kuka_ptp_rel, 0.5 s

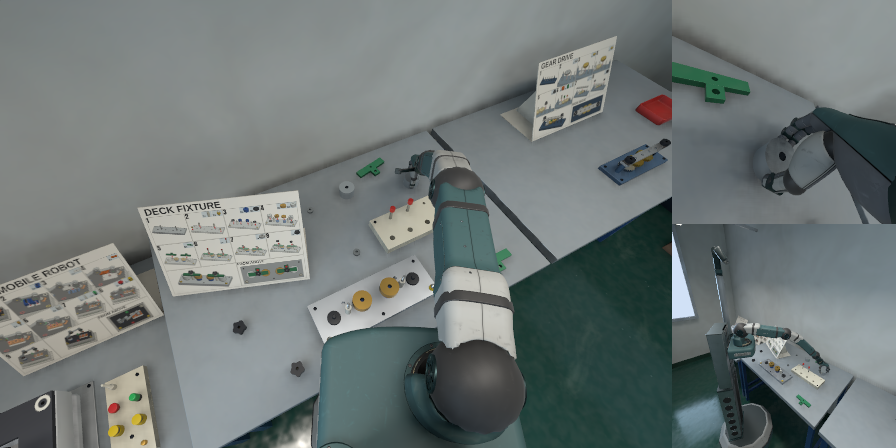R joints 8 90 44 9 0, 792 -84 31, 1 0 -100, 99 -14 1, 48, tips 15 14 124, 25 78 125, 7 77 125. Torso joints 860. Base. Head 2 58. Camera 9 175 947, 53 2 -85, 3 -100 0

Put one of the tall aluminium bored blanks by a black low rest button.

PTP_REL {A1 0.01, A2 -2.50, A3 3.16, A4 -0.68, A5 -0.24}
GRIP(33.4)
